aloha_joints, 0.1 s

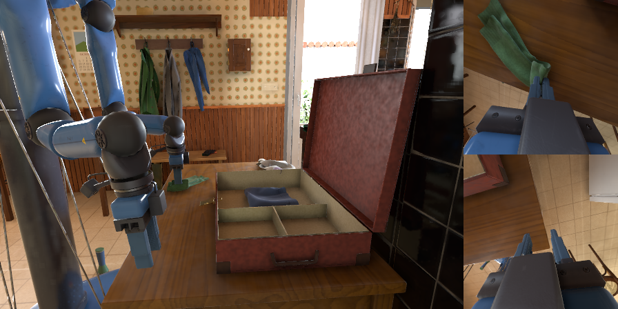R joints 41 2 96 3 -95 -37, 381 -461 100, 9 -1 -100, -5 -100 0, 40. L joints -34 -2 92 -10 -99 39, 356 75 51, -4 22 -97, 9 -97 -22, 7. Torso joints 746. Base. Camera 518 -887 388, 5 97 -24, 100 -6 -2
[-0.590, -0.035, 1.602, -0.167, -1.721, 0.676, 0.07, 0.715, 0.043, 1.682, 0.057, -1.653, -0.654, 0.43, 0.746, 0.000, 0.000, 0.000]

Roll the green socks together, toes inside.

[-0.524, -0.086, 1.675, -0.090, -1.668, 0.572, 0.00, 0.715, 0.043, 1.682, 0.056, -1.653, -0.654, 0.43, 0.746, 0.000, 0.000, 0.000]
